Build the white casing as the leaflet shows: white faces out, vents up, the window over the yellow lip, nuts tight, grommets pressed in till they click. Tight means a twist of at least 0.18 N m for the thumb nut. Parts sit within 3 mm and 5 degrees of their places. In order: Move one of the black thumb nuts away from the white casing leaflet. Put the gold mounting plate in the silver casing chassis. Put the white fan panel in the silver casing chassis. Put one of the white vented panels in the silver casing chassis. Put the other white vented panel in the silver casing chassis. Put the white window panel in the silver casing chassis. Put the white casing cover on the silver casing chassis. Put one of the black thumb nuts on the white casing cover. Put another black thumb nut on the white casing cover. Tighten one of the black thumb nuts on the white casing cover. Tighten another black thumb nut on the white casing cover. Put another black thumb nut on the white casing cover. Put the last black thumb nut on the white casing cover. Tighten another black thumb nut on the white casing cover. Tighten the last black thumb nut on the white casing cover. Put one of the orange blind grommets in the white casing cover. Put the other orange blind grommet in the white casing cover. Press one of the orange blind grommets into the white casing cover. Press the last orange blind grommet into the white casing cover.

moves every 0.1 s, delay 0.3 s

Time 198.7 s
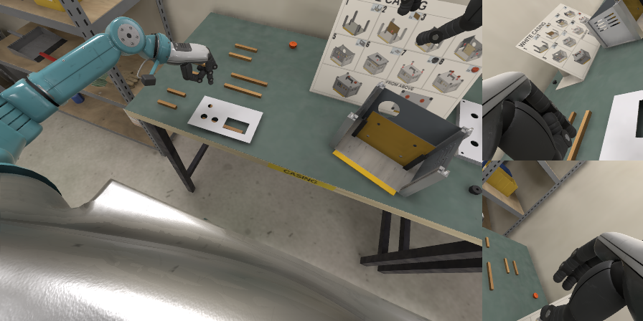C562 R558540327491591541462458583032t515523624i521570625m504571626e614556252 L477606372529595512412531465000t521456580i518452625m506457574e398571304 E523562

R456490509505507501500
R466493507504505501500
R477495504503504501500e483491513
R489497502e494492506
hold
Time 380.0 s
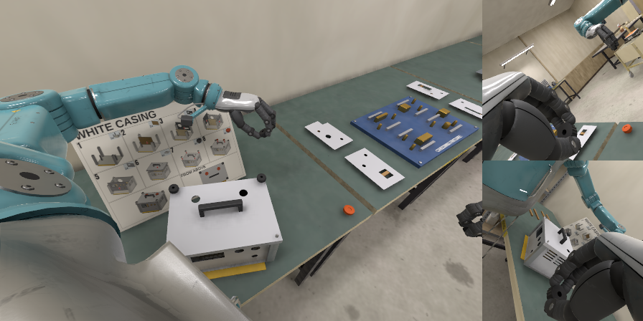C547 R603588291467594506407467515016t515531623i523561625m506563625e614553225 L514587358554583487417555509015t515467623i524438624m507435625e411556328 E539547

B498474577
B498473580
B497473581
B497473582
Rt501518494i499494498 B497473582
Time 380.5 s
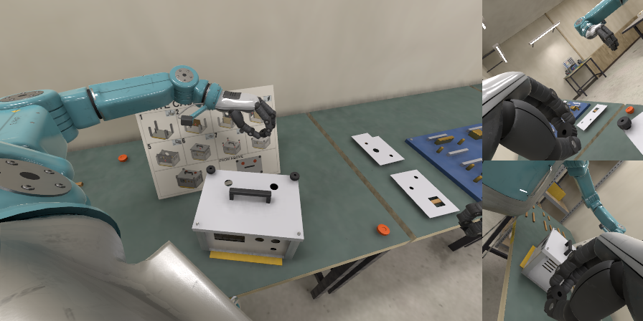C547 R603588292467594506407467515016t514531623i523561625m506563625e614553225 L514587358554583487417555509015t515467624i524438624m507435625e411556328 E539547

B498472580
B498473578
B498475575
B497476571
B497478566
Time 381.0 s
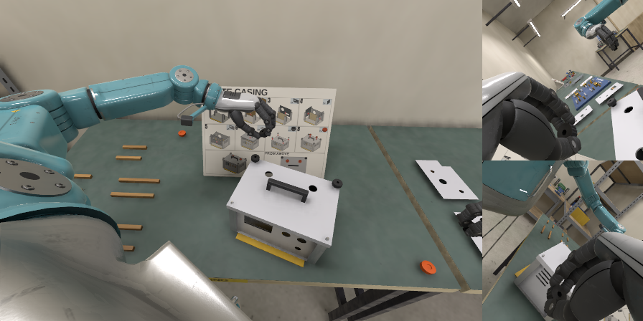C547 R603588292467594506407467515016t515531623i523561625m506563625e614553225 L514587358554583487417556509015t515467624i524438624m507435625e411556328 E539547

B498480561
B498482554
Lt503479492i499508498m499513494 B498484547
B498486540
B498489532
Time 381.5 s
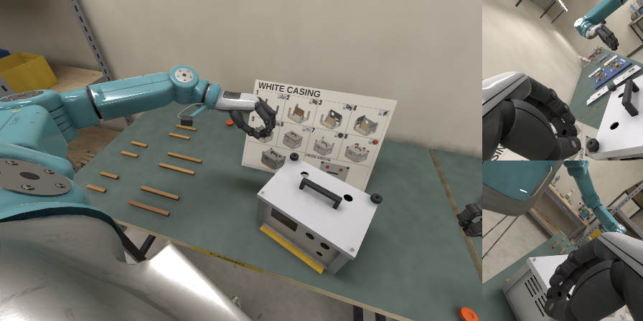C546 R603588292467594506407467515016t515531623i523561625m506563625e614553225 L514587358554583487417555509015t515467624i524438624m507435625e411556328 E539547

B499492524
B500495515
hold
Lt501480493i498508497m499512495
hold
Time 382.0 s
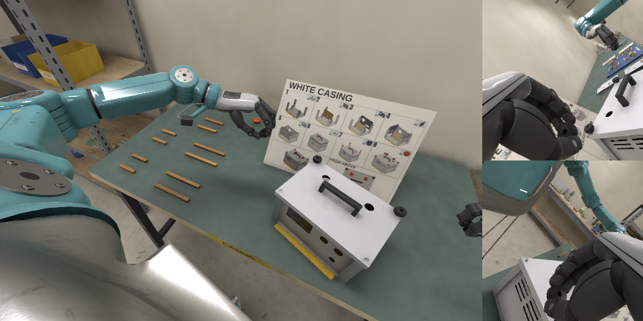C546 R603588292467594506407467515016t515531623i523561625m506563625e614553225 L514587358554583487417555509015t517467624i524438625m507436624e411556328 E539547

hold
hold
R495502499500496499500 L502502496499496502500
R490504499501493498500 L504504492498492505500
R485505499501489497500 L505505489497488508500t501479492
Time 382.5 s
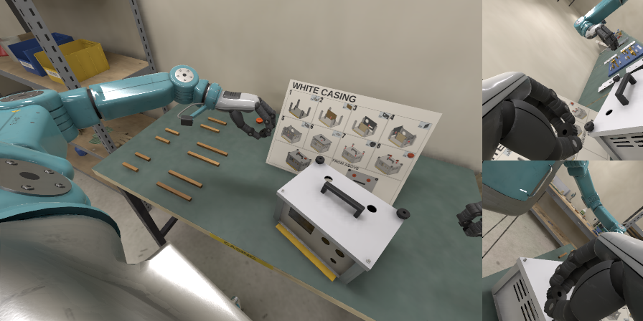C546 R603588292467594506407467515016t515531623i523561625m506563625e614553225 L514587358554583487417555509015t517467624i523438625m506436624e411556328 E539547

R482506499501487497500 L506506488497486509500
R481507498501486497500 L507506486497485509500
R481507498501486497500t502518494 L507507485496485509500
R481507498501486497500 L507506485496485509500
R480507498501486496500 L508506486496484509500
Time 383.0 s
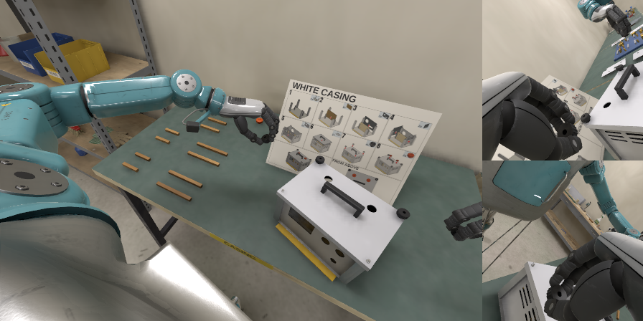C546 R597590291470595503405470501016t515531623i523561625m506563625e612553228 L515590354547588492412546493015t517467624i523437625m506436624e408552327 E539547

R480507498501485496500 L508506487496484509500
R481507498501485497500 L508507488496484510500
R481507498501486497500 L508507488497484510500
R481508498501486497500e494499509 L508507488497483509500
R480507497501486497500 L508506488497483509500
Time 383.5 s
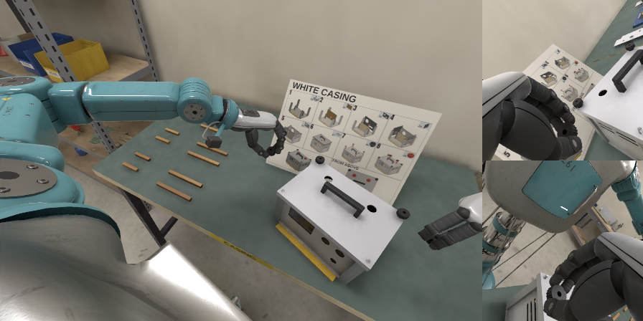C546 R587594290477597498406477475016t515531623i523561625m506563625e609555232 L519594346533594497411530466015t517467624i523437625m506436624e410551329 E539547

R481506498501486497500 L507506487496484509500t500479492i499509497
R481507498501486496500e493497510 L507507487496485510500e532512511
R481508498501486496500e493494510 L508508487496485510500
R480507498501486497500e493493509 L508507488497484510500
R480507498501486497500e492494510 L507508487497484510500
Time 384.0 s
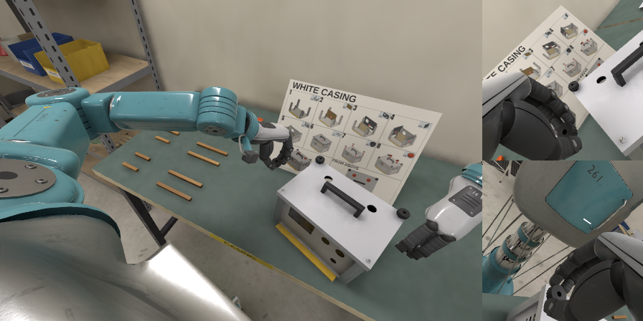C546 R577597288483598494414482451016t515531623i523561625m506563625e606555237 L522597340517598498421512440015t516467624i523437625m506435624e422559334 E539547

R482506498501486497500e492492510 L507507488497485509500
R484506498501488497500 L507506489497487508500
R487505498501491498500 L505505491498490507500
R490503499501493499500 L503503494499493505500
L502501497
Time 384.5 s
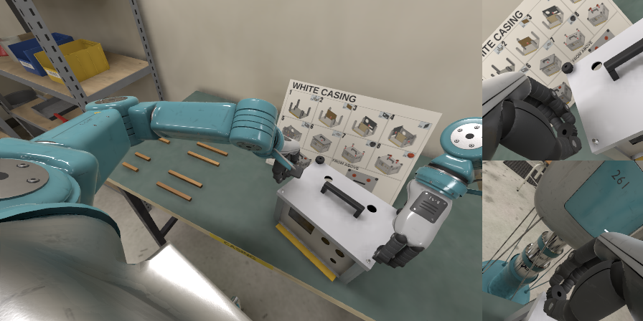C546 R567601287491599493429489430016t515531623i523561625m506563625e602552243 L526601333501600494441496419015t516467624i524438624m506435624e441565338 E539547

L500501499499499501500
R500500499
hold
hold
R501505500 L501505497
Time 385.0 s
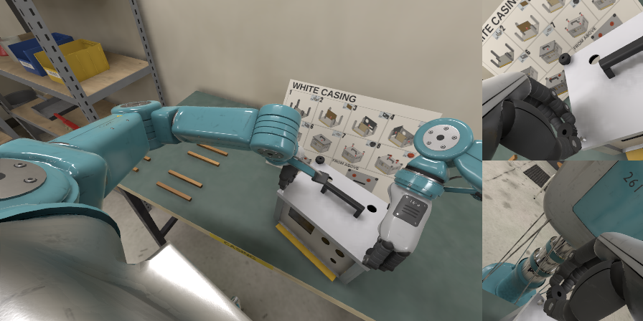C546 R563603287494600493436491423016t515531623i523561625m506563625e600552245 L527603330495599491451490413015t516467624i524438624m506435624e450567338 E539547

R503508500 L501509495
R502507500 L501507496
hold
hold
hold
